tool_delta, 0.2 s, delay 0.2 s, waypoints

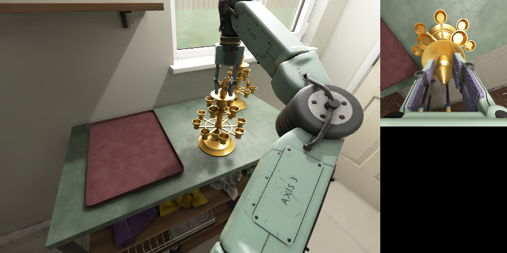R 122 248 537, 0 100 0, 100 0 -5, 36. Base. Camera 520, 0 62 79, 100 0 0

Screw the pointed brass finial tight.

R500500500500500403500 B500500500
